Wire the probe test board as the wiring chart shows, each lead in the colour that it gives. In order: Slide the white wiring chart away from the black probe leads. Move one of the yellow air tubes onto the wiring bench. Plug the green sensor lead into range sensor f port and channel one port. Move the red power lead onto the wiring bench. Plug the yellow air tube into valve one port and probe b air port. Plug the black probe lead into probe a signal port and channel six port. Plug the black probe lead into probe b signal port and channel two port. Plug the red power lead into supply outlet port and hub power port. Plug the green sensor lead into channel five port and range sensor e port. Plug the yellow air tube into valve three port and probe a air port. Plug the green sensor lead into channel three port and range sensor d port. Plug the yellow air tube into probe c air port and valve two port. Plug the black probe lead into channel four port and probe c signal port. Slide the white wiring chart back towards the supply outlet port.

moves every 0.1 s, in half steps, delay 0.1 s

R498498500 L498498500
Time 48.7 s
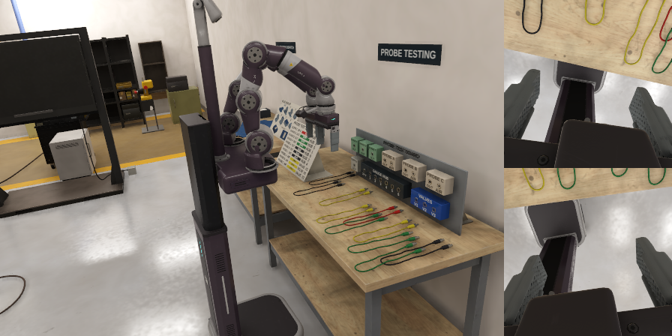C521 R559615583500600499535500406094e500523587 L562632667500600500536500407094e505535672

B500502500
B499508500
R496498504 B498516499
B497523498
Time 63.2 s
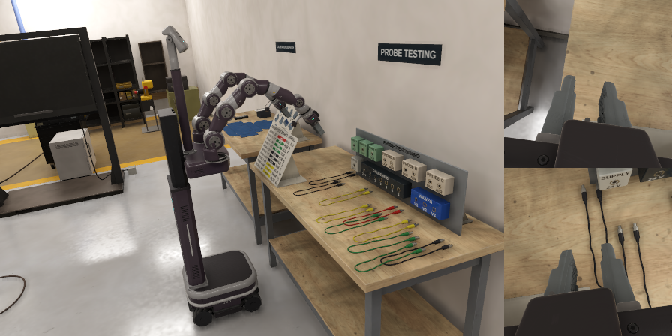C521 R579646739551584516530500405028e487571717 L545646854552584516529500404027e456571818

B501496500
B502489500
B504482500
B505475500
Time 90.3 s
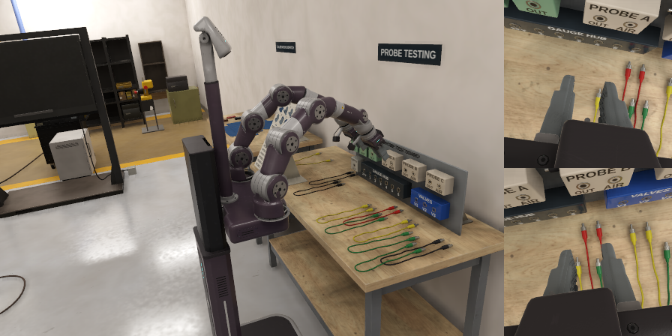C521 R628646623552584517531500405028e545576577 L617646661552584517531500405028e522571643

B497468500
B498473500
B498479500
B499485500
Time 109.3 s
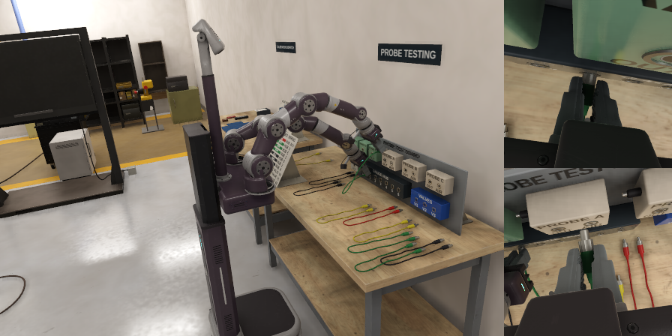C521 R635650655552584516530500404013e545579621 L631695698550585516530500405013e541614689

L496496498
L496496498
hold
hold
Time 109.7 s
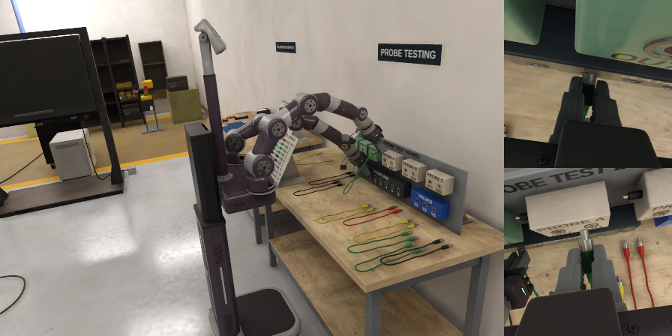C521 R636650655552584516530500404013e545579621 L631695698552584516530500405013e540612689

R496498500 L496496498500500498515
hold
L496496500500500500500
L496498500
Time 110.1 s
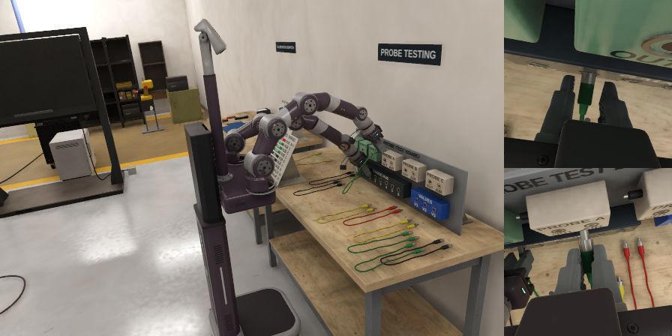C521 R635650655552584516530500404013e545579621 L631695698552584516530500405028e540612689

L492490498
L482472497
L474448495
L474426495
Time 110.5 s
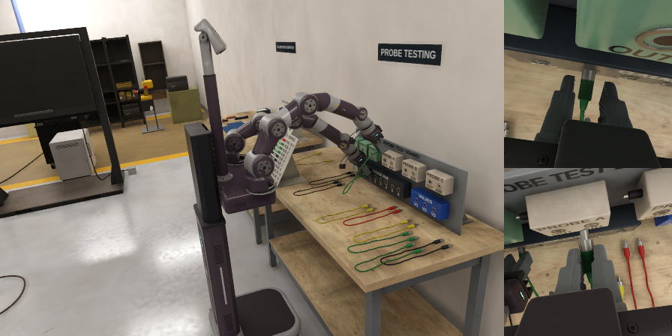C521 R636650655552584516530500404013e545579621 L630692697552584516530500405028e539608688

L476412497
L478408499
R494498510 L478406505
R489498528 L478406513
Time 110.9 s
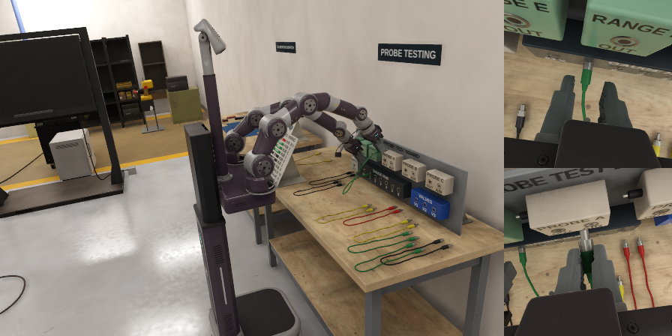C521 R635650655552584516530500404013e545579621 L625674697553583516530500405028e532593688

R482498549 L477418533
R474498567 L474440561
R471500581500498500500 L473458581
R469500587 L473468591
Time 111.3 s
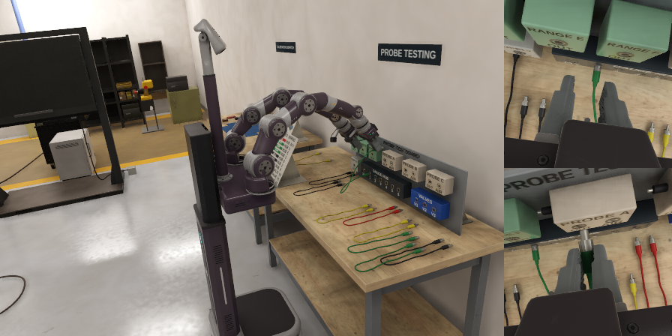C521 R632650665552584516529500404013e543580626 L620658704553583516530500405028e525582692

R471500583 L475476589
R470500577 L475478583
R476500563 L478480569
R481498543 L484486549
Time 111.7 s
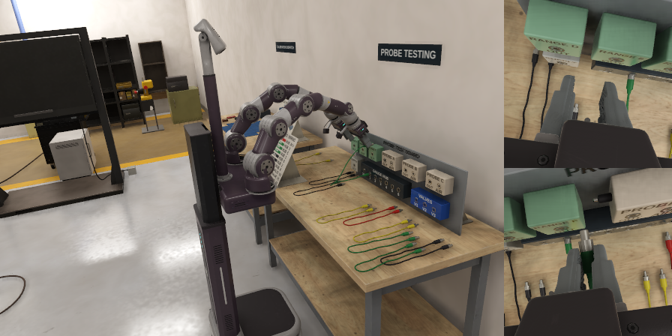C521 R626650683552584516530500405013e542583635 L615652723552584516530499405028e521578701

R489498524 L491490530
hold
hold
L498498496
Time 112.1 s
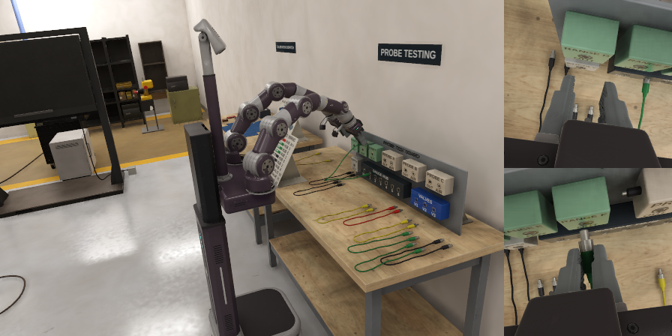C521 R624651690552584516530500405013e541585639 L613650731552584516530499405028e519577704

R498498498
hold
hold
R500514500 L498498498500502500500
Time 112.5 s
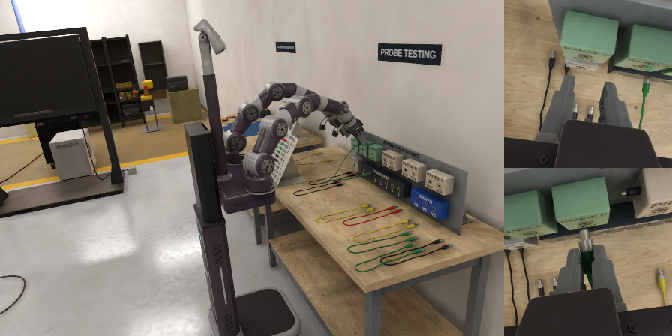C521 R624651690552584516530500405013e541585639 L613650731552584516530500405028e519577704

R502534500
R506554502
R508564504
R508556504
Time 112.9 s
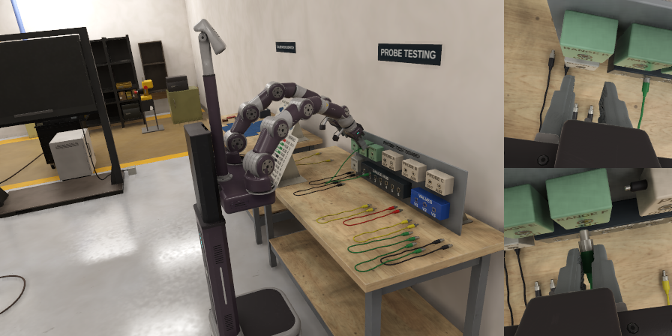C521 R625658690552584516530500405013e543588640 L612650731552584516530500404028e519577704

R510536504
R514516504
R514504504
R514500502
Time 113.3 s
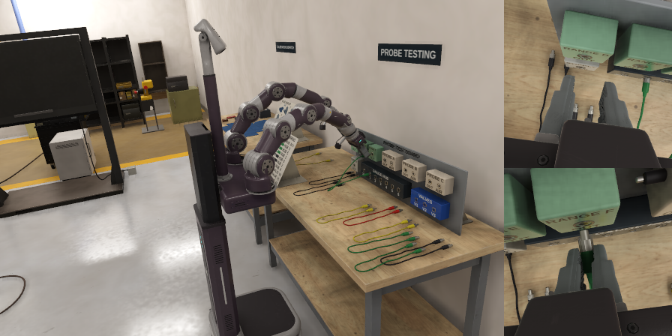C521 R628667692552584516530500405013e547595642 L613650731552584516530500404028e519577704

R514496502
R510498504
hold
hold
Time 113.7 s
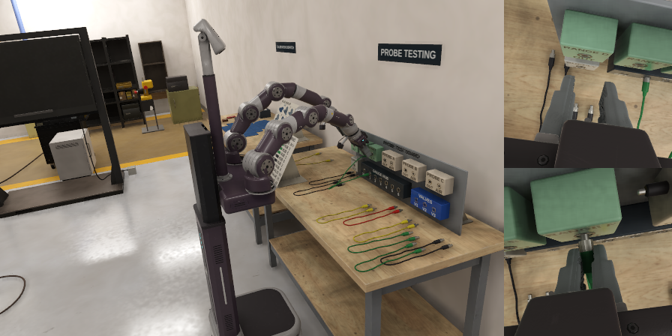C521 R630667692551584516530500405013e549598643 L612650731552584516530500404028e519577704

hold
R510498504
R518496505
R522496507502500498500
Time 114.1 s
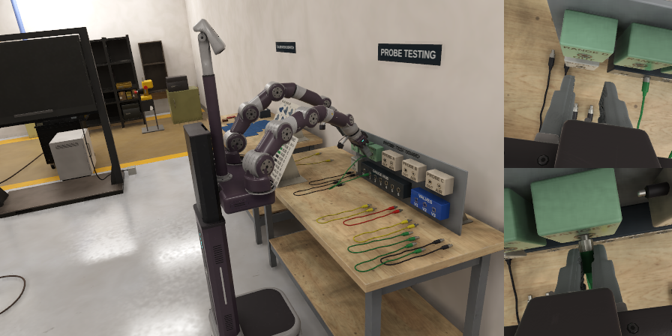C521 R631667692551584516530500405013e549599643 L612650731552584516530500404028e519577704

R526496507
hold
hold
R512498504
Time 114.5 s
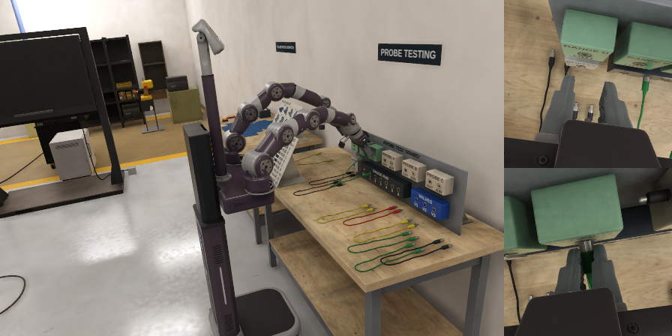C521 R632667693549586515530500405013e551602644 L612650731552584516530500404028e520577704

R506498502
R500498500
R496498498
hold
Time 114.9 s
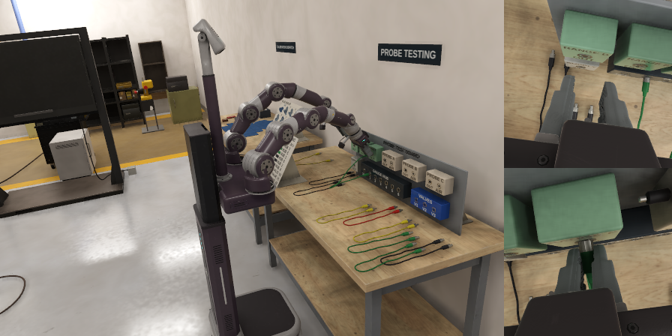C521 R632667693551585516530500405013e550599643 L613650731552584516530500404028e520577705

hold
R496498498500500500515
hold
hold
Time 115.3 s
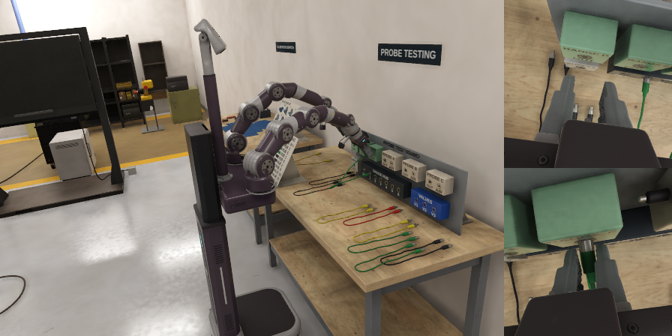C521 R632667693552584516530500405029e549598643 L613650731552584516530500404028e519577704

hold
R496494498
R488478496
R480460493500500498500
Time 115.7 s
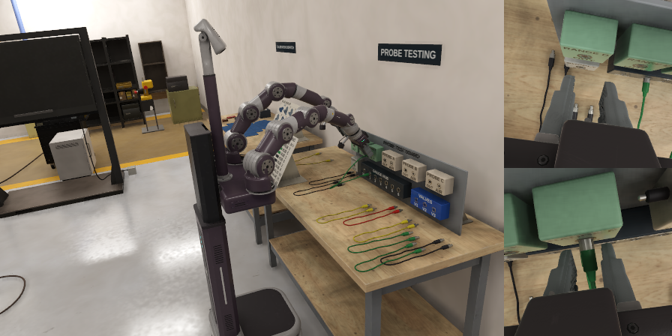C521 R631667693551584516530500405028e549598643 L613650731552584516530500404028e519577704

R474440491
R472430491
R476440493
R484458495
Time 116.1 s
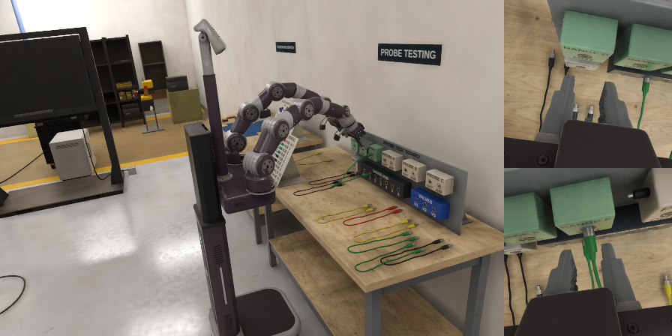C521 R626654691553583517530500405028e544589640 L612650731552584516530500404028e519577704

R492478498
hold
R498498498
hold
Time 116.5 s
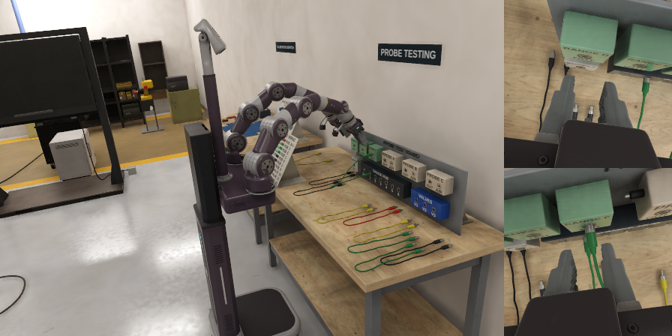C521 R624650691552584516530500405028e542585639 L613650731552584516530500404028e519577704

hold
hold
B500497500
B501489500
B502477500
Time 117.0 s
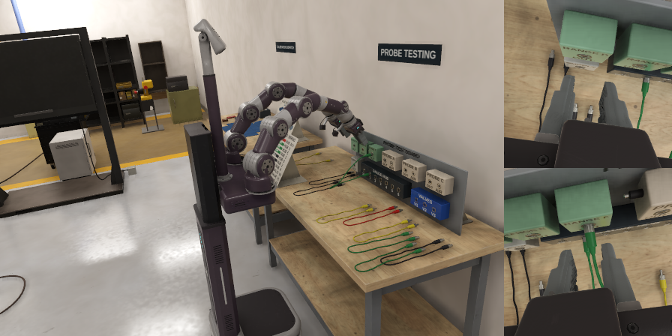C521 R624650691552584516530500405028e542585639 L613650730552584516529499404028e519577704

B503465500
B504455499
B505447499
B506442499
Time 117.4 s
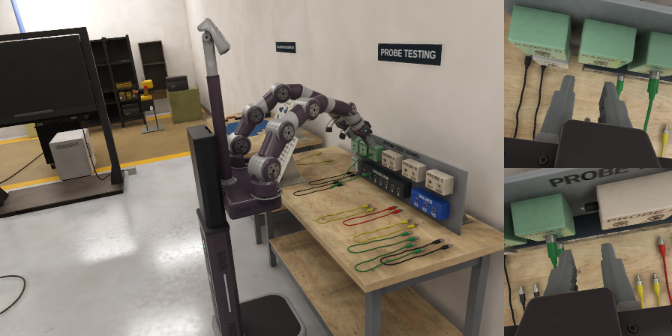C521 R631650674552584516530500405028e548585625 L620650714552584516529500404028e525577690

B506439499
B505438499
B505439499
B505443499
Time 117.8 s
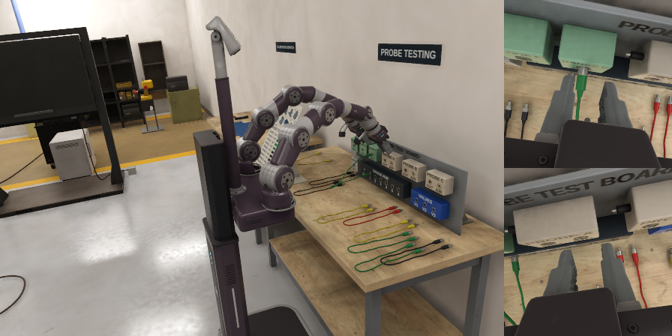C521 R642650649552584516529500404028e558585601 L630650689552584516529500404028e536577666

B505450499
B504458500
B503468500
B501480500
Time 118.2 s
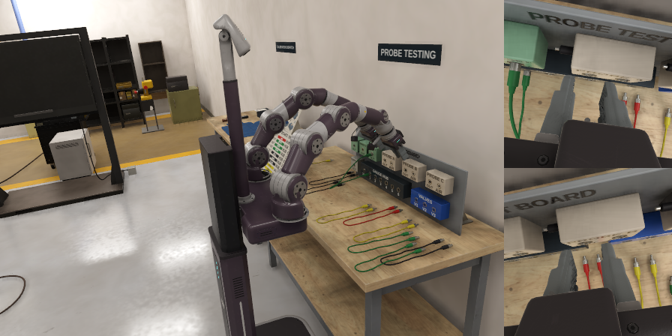C521 R651650628552584516529500404028e567585580 L639650668552584516529500404028e544577645

B500492500
hold
hold
hold
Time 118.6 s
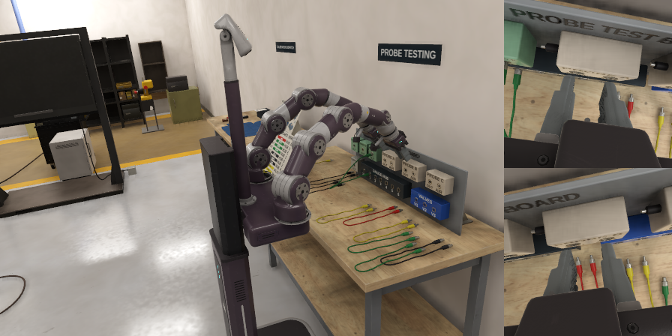C521 R651650626552584516529500404028e568585575 L639650666552584516529500404028e546577640

hold
hold
hold
hold
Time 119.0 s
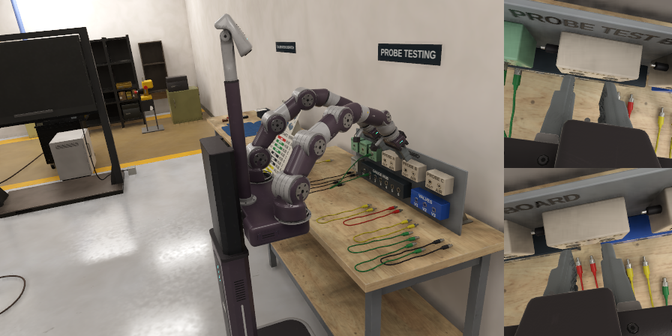C521 R651650626552584516529500404028e568585575 L640650665552584516529500404028e546577640

hold
hold
R490520498 L480504501500494500500
R480544497500498500500 L464508503500486500500
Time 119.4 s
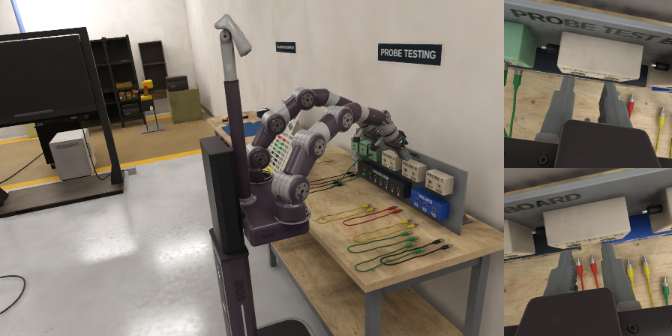C521 R651651626552584516529500404028e568585575 L639650666552584516530500404028e546577640

R472568497 L460506505500484500500
R466584497500496500500 L466506505500488500500
R464592497 L482504503
R464594495500498500500 L494502500500498502500
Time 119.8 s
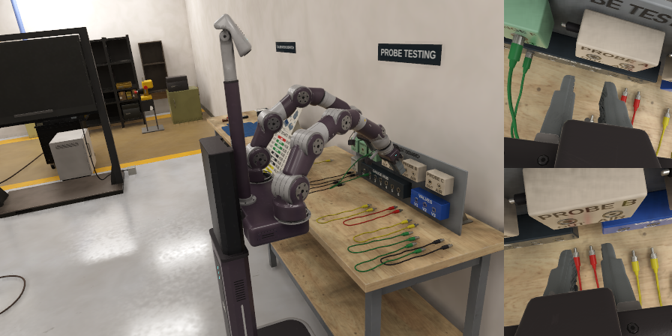C521 R645667626552584517532500405028e567588576 L632652667551584521539499408028e542574639

R468596497500496500500
R472598497
R482594497502498500500
R492588498
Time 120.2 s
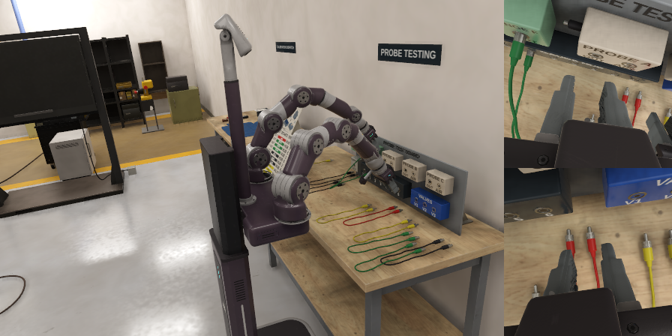C521 R639689625551584518533500406028e568597578 L632653667550584521539500408028e542574639

R496568496500498500500
R498546496
R500520498
hold
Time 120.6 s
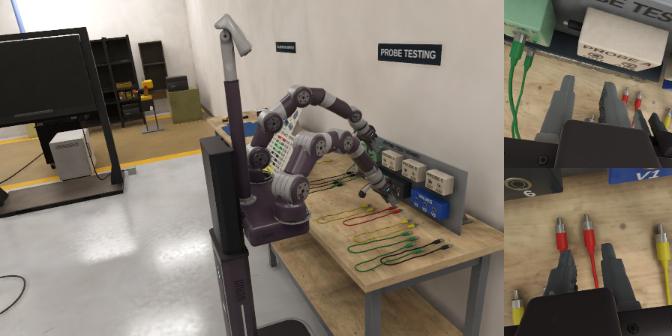C521 R638703625551584519534500406028e570608580 L632653667550584521539500408028e542574639

R498498498
R498498498
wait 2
L498498496
R500498496
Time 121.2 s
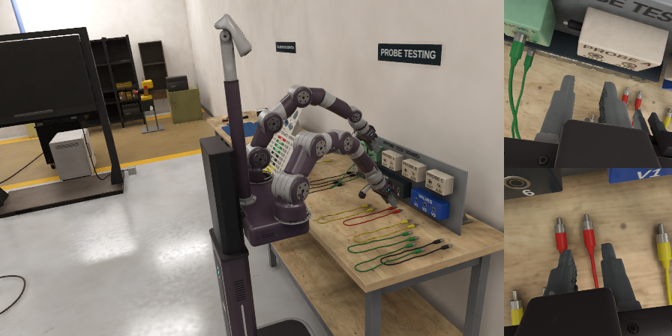C521 R638703625551584519534500406028e570609580 L632653667550584521539500408028e542574639

hold
R498498498
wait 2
R508510502500502498500
R518522505
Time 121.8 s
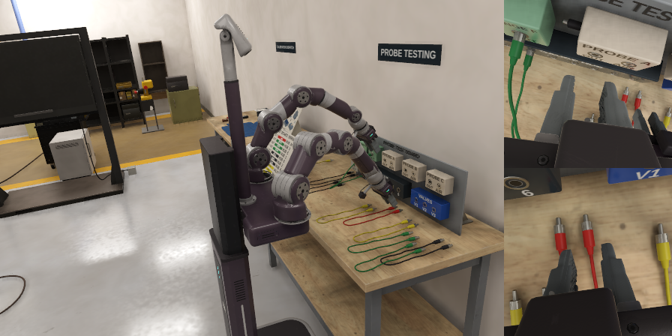C521 R638703625551584519534500406028e570609580 L632653667550584521539500408028e542573639

R522530507500504500500
R524532507
R520528505
R512522504502500498500
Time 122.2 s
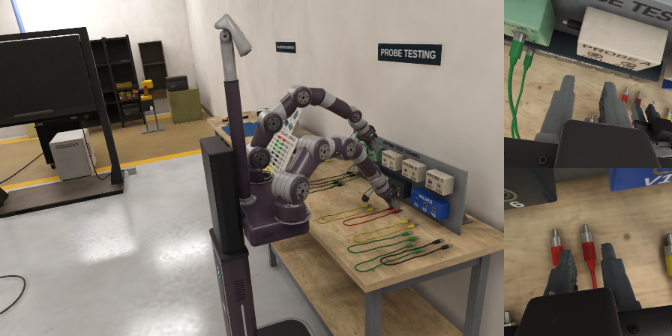C521 R643710627551584517532500405028e573617582 L632653667550584521539500408028e542573639

R504514502
R500510500
R498508498
R498506498
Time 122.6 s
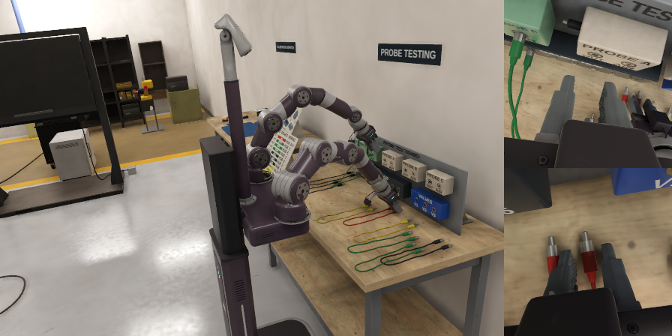C521 R645714628552584517532500405028e574622583 L632653667550584521539500408028e542573639

R498504498
R498502498
R498500500
R498500500500500500472
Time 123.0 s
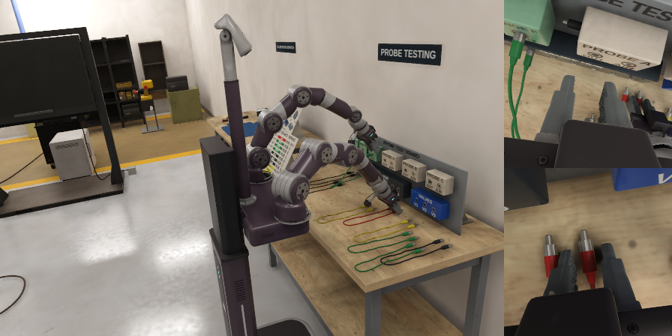C521 R645715628552584518532500405028e574623583 L632653667550584521539500408028e542573639

hold
hold
hold
R498496496
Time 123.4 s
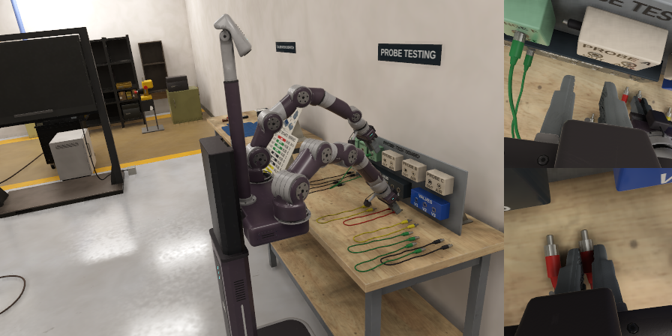C521 R645715628552584518532500405013e574623583 L632653667550584521539500408028e542574639

R496478496
R496456494 L498498494
R493442480500504500500 L497508480502498500500
R495436462500510500500 L497522464502496500500
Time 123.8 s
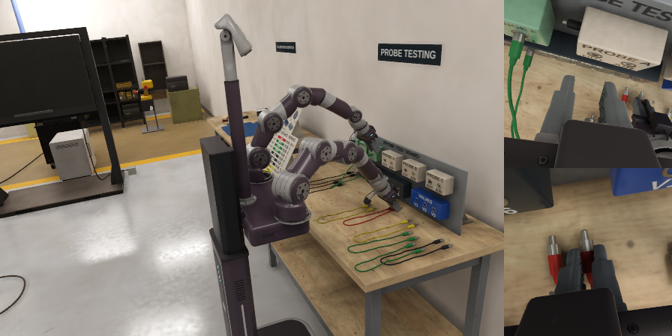C521 R645711627552583518532500405013e574619582 L632653667550584521539500408028e542573639

R500444436500516500500 L496534446500496500500
R503458412498522502500 L495544432500496500500
R504462402498524502500 L495552424500494500500
R506462400498526500500 L495554422500494498500
